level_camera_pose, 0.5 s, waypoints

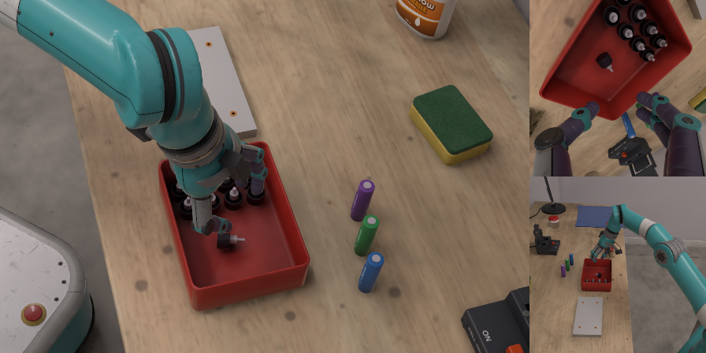R 26 727 468, 33 94 9, 45 -25 86, 37, tips 0 -26 122, 10 25 123, -10 26 124. Camera 832, 6 82 57, 100 -8 0
R507682367533594509545475586037t500500500i500500500m500500500

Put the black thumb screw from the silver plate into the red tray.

R505675367533594510545475586037
